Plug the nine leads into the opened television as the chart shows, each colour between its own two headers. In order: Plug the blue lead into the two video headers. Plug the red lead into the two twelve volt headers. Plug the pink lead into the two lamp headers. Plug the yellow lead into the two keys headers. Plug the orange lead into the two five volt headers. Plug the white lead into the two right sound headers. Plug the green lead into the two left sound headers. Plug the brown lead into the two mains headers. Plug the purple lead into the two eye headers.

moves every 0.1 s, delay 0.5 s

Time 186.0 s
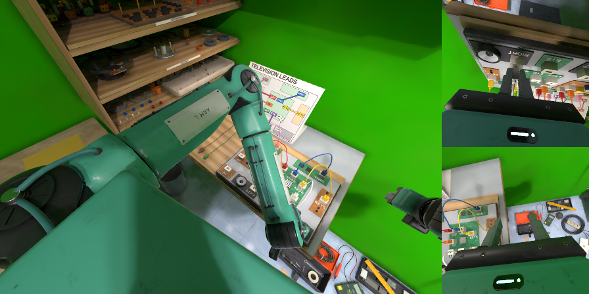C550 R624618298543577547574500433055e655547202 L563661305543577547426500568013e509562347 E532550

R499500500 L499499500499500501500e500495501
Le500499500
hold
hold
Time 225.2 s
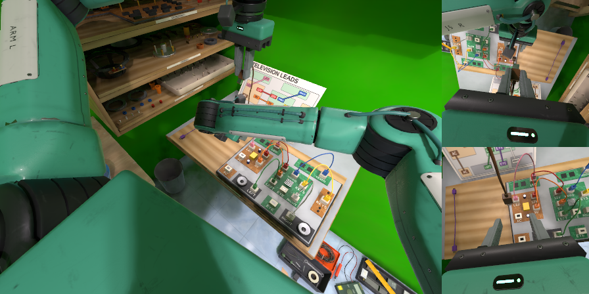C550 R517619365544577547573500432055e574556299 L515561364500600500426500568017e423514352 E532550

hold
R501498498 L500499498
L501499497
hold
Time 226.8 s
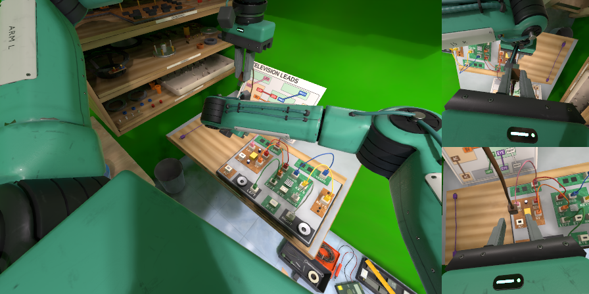C550 R522619370544576547573500432040e576556298 L515562362500600500426500568017e423514352 E532550

hold
hold
hold
hold
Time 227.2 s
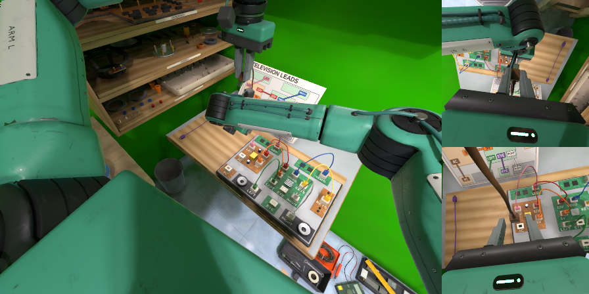C550 R524619373544577547573500432040e577557298 L515561361500600500426500568017e423514352 E532550

hold
R500504498 L498506502501500500500
R500510498 L495515508502500499500
R501517499 L491525515502500498500
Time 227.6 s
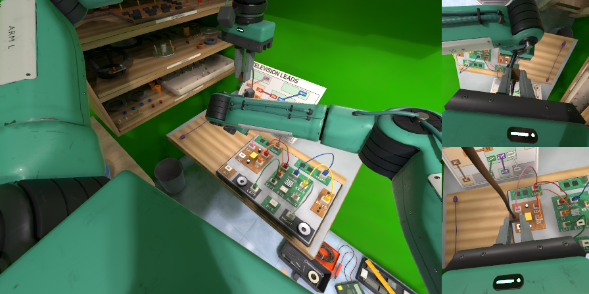C550 R524618373544576548573500432017e577557298 L515561362500600500426500568017e423514352 E532550

R501523500e495512501 L488532519502500497500
R501527500e495514501 L486539522503500497500e484521503
R501529499e494517500 L486543523504500497500e484521502
R501530499 L487543522504500497500e486521502
R501529499 L489542521504500497500
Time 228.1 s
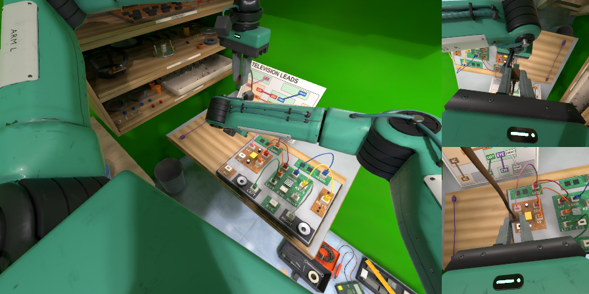C550 R524622373544576548573500432017e577558298 L513566364501600502426500568017e421516353 E532550

R501530499 L490541521503500497500
R501530499 L491540519503500497500
R500529498 L492538517503500498500
R500525498e494522497 L493533514503500498500
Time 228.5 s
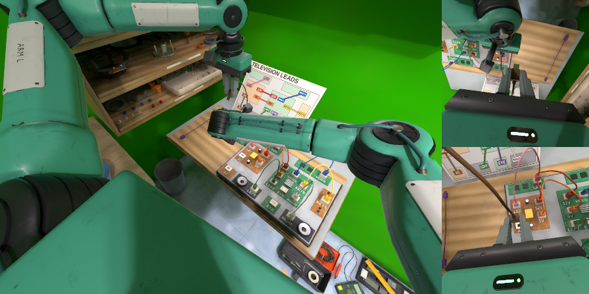C550 R525634373544576548573500432017e576564298 L508584374505600506426500568017e414525353 E532550

R500516497e498520496 L496522509503500498500
R500508498e498516497 L497512505
R500504498 L498506502
R500504498 L499504500
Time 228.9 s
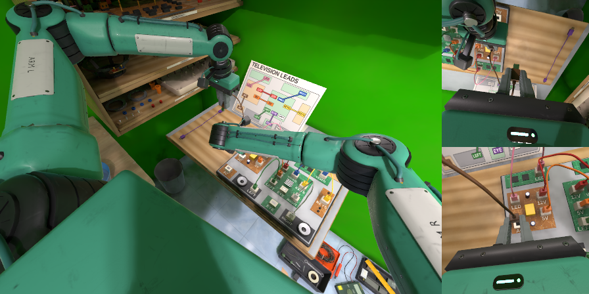C550 R525648373544576547573500432017e573572298 L503602384510599510427500568017e409534354 E532550

hold
hold
hold
hold
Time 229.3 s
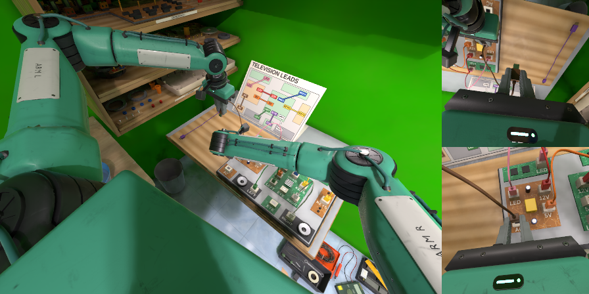C550 R525654373544576548573500432017e572580296 L501611388512599513427500568017e407539354 E532550

hold
R501499499
R502500499
R502501498
R501503498
R501504498
R500505498 L500499499
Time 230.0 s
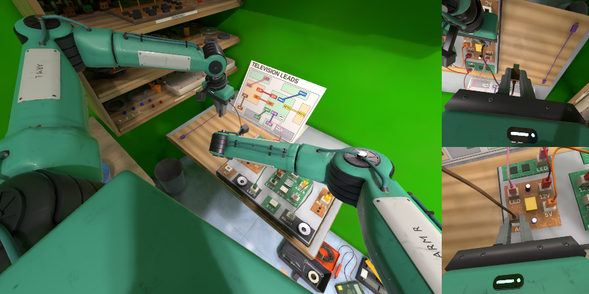C550 R525655373544576548573500432017e572581296 L501612388511599513426500568017e407540355 E532550

R500505498
R500505499
R500505499
R500505498
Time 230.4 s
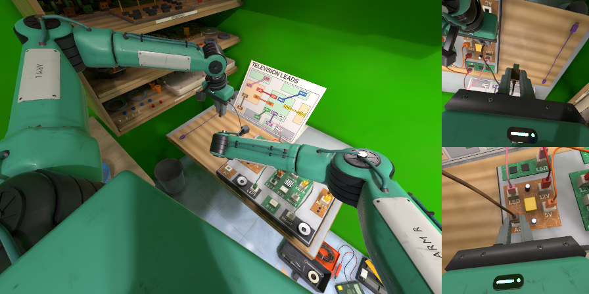C550 R525656373544576548573500432017e572581296 L501612388511599513426500568017e407539355 E532550

R500506498
R500506498
R501507498
R501508498
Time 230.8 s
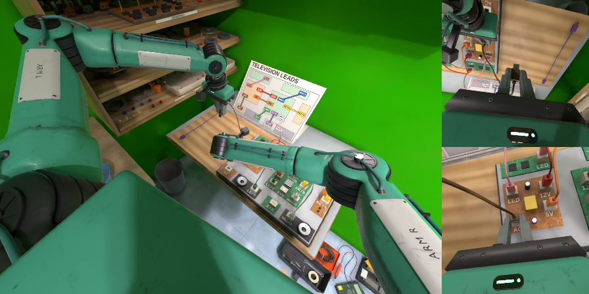C550 R525659373544576548573500432017e571583296 L501612389511599513427500568017e407540355 E532550

R500508498
R501499499500500500500
R501499499499500501500
hold
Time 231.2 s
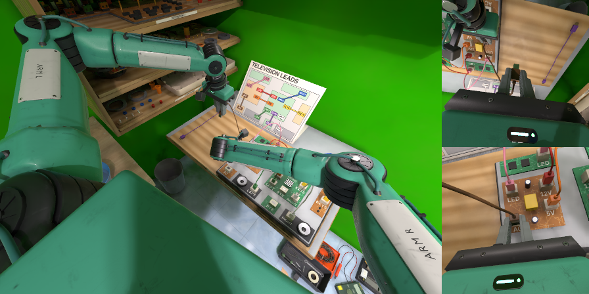C550 R525661374544576548573500432017e571584296 L501612389511599513426500568017e407540355 E532550

hold
hold
hold
R501500498499500501500
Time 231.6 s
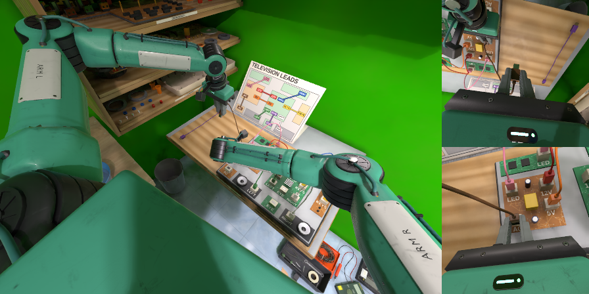C550 R525661374545575549573500432017e570585296 L501612389511599513427500568017e408540355 E532550

R501501498
hold
hold
R500499499500500500500
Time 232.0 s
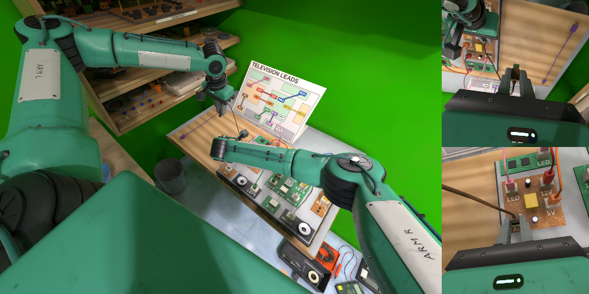C550 R525661373544576548573500432017e571584295 L501612389511599513426500568017e407540355 E532550

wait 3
R501499498500500500515
R501499498500500500513
hold
hold
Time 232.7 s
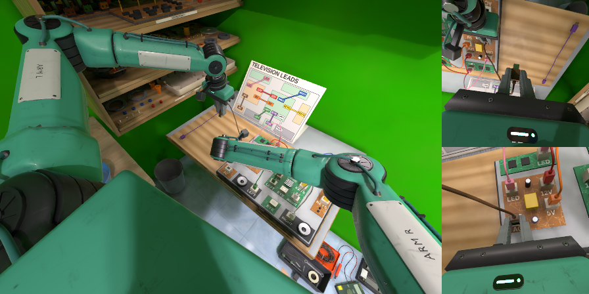C550 R525661373544576548573500432017e571584295 L501612389511599513426500568017e407540355 E532550

R499496497
R496490493
R494483490
R495474491
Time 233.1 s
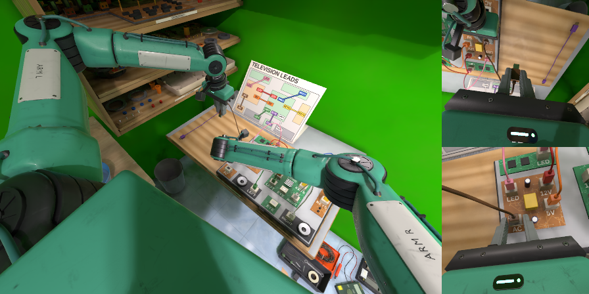C550 R525661373544576548573500432030e571584295 L501612389511599513426500568017e407540355 E532550

R500465493500500500505 L501501496501500499500
R509458491 L503506490503500498500
R521456488 L505513482505500496500
R535460483500500500503e539474494 L506519473507500494500
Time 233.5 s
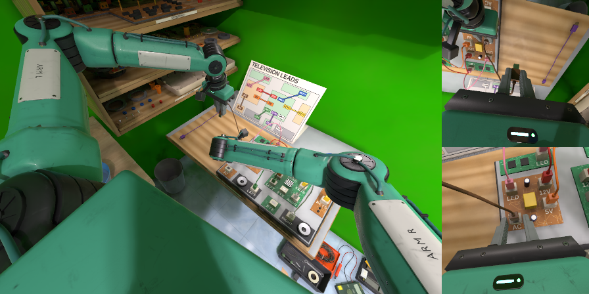C550 R524659371544576548573500432030e571584295 L501612389511599513426500568017e407540355 E532550

R544466479500500500508e548473488 L507524468508500492500
R548471476 L507526465509500491500
R548474476499501500506 L507527464510500491500
R549473476 L507527464510500491500
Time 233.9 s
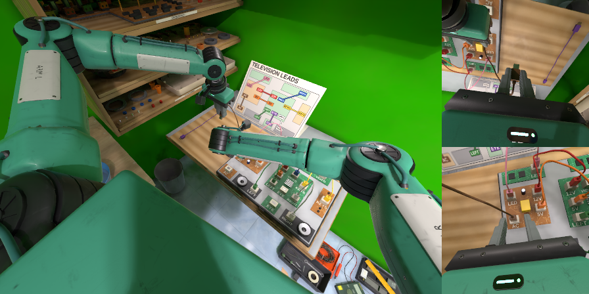C550 R526643368544576548574500432035e577576296 L502615386514598515426500568017e407540354 E532550

R548474477499501500504 L507527465509501491500
R544477478 L507528469508501492500
R537482481 L507528474508500493500
R528487486 L505528482506500494500e510522505
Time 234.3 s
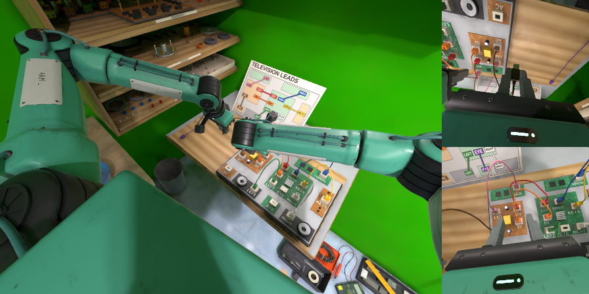C550 R541631361543576548574501433043e597564292 L504624375523594526426499568017e403545353 E532550

R518492491 L502528490504500495500e510517504
R508496495 L500529495503501497500e508519502
R502499498500500500505 L500527498502500498500e507518502
L500518499502500499500e505511502
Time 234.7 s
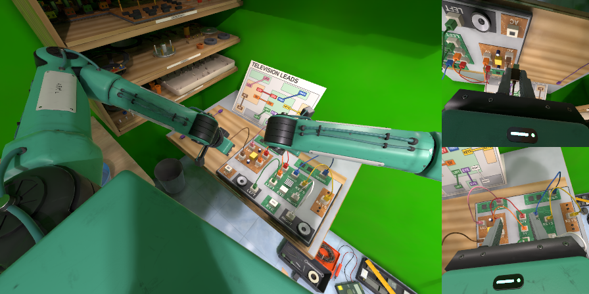C550 R563619351544577547573500432053e616557281 L507638360536585539426500568017e403555355 E532550

R500500498500500500497 L500512498
L501507499
L501503499
L500501499500500499500
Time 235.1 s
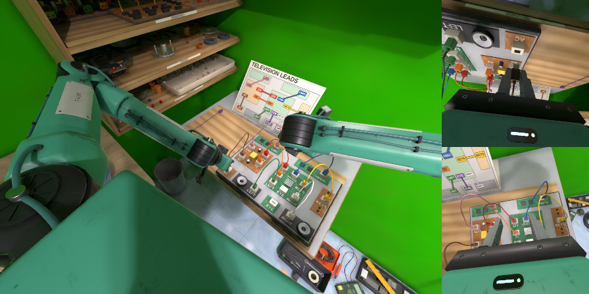C550 R569616348544577547573500432055e623554275 L508651356541580544427500568017e406564356 E532550

hold
hold
hold
hold
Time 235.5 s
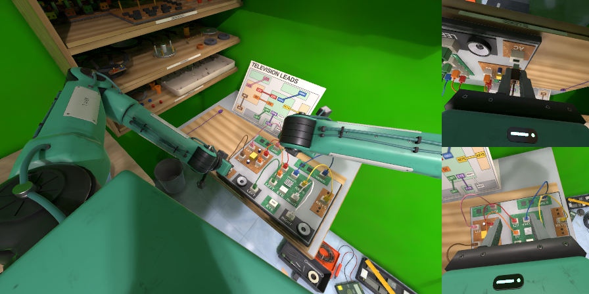C550 R569617348544577547573500432055e623554275 L508656356541579545427499568017e408568357 E532550

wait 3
L500501498
L500503498
L500504498
L500505498
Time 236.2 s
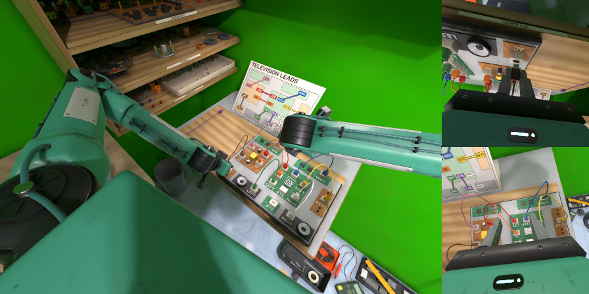C550 R569617348544577547573500432055e623554275 L508656356542579545427500568017e408569356 E532550

L500505498
L500505498
L499506498
L499506498
L499506498
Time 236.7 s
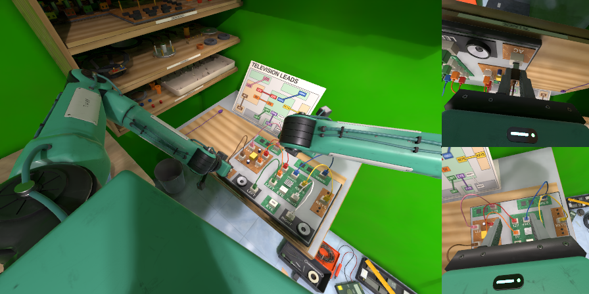C550 R569617348544577547573500432055e623554275 L508658356542579545427500568017e408570356 E532550

L499508497
L499509497
L499509497
L500499499499500501500
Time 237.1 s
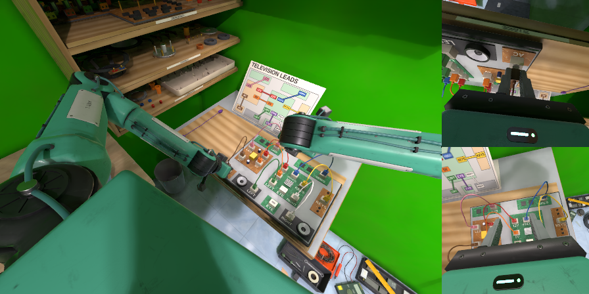C550 R569617348544577547573500432055e623554275 L508660356542578545427500568017e408571356 E532550

hold
hold
hold
hold
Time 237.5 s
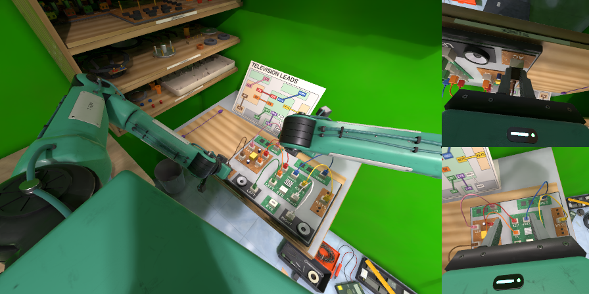C550 R569617348544577547573500432055e623554275 L508661356543578546427500568017e409573356 E532550

hold
L499500498500500501500
L499501499
hold
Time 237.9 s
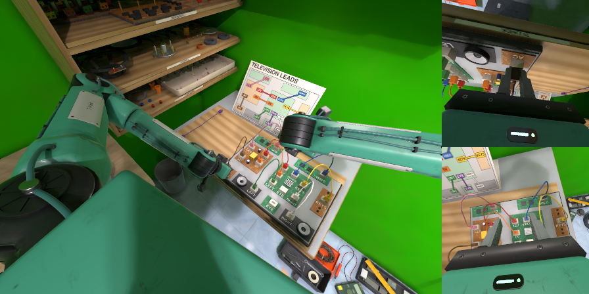C550 R569617348544577547573500432055e623554275 L508661356542579545427500568017e408572356 E532550

hold
L500499499500500500500
hold
hold
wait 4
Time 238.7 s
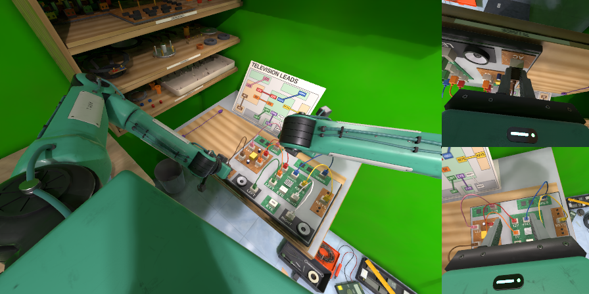C550 R569617348544577547573500432055e623554275 L508661356542579545427500568017e408572356 E532550

hold
L500499499500500500514
L500499499500500500513
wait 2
L500497497
L497490494500500501500
L493482492498499502500
L491475493493499507500
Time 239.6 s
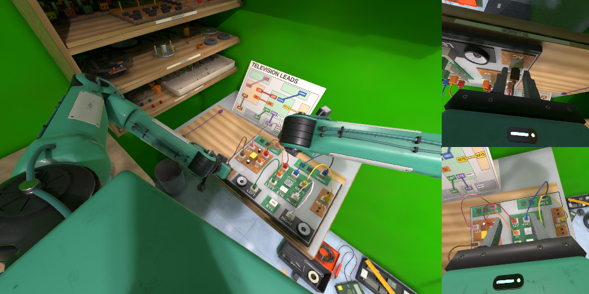C550 R569617348544577547573500432055e623554275 L508661356542579545427501568030e408572356 E532550

L490471498488500512500
L485472511484500516500
Re499501500 L480474522481500518500e495467498
L477474530479500519500e497475498
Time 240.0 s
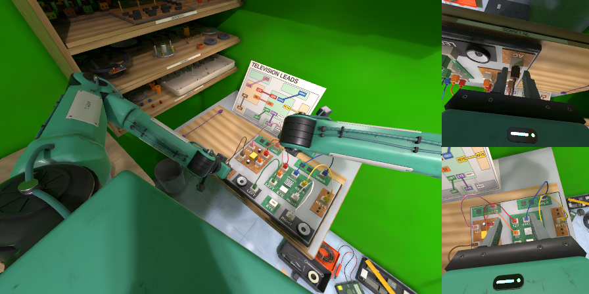C550 R569617348544577547573500432055e623554275 L507659355542579545427500568030e408572356 E532550

L473473535477500521500
L471472536476500522500
L470469537476500523500
L470469536477500522500
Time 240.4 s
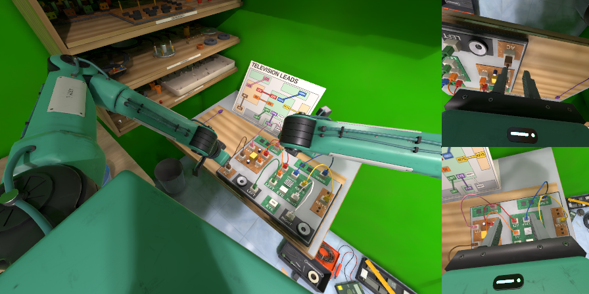C550 R569617348544577547573500432055e623554275 L501648357525592529426499568030e405560356 E532550

L472471534478500520500e534489513
L478476527483500516500
L485483519488500512500
L492491509494500507500
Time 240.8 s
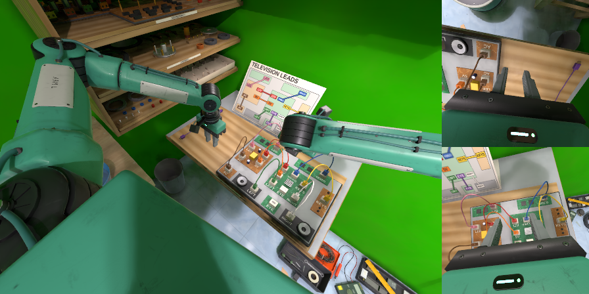C550 R569616348544577547573500432055e623554275 L489636372496600495427500568030e405550355 E532550

L497496502498500503500
hold
hold
hold
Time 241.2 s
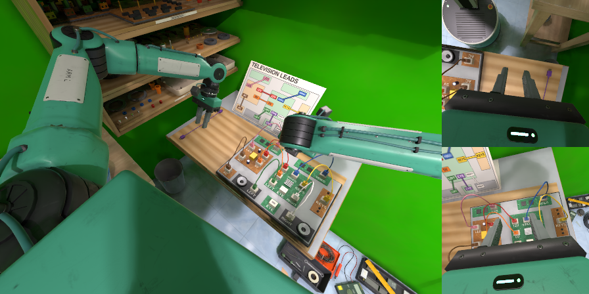C550 R569617348544577547573500432055e623554275 L479626386471590468427501568030e416546359 E532550

hold
hold
L500499500
hold
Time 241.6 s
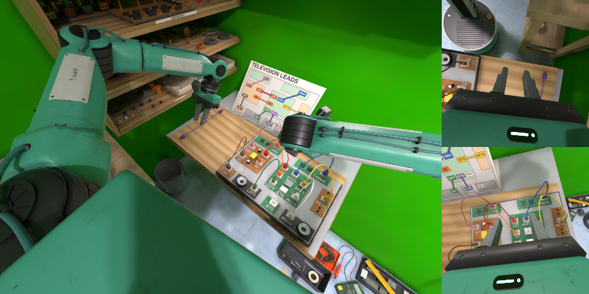C550 R569616348544577547573500432055e623554275 L477625387467587464426500568030e420546361 E532550

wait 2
B500500493
B500500477
L502498498 B501500460
B501500450
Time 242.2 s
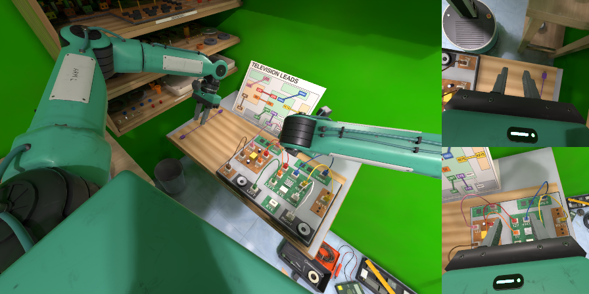C550 R569616348544577547573500432055e623554275 L477625388467587464426500568030e420546361 E532550

B501500451
B500500462
B500500480
hold
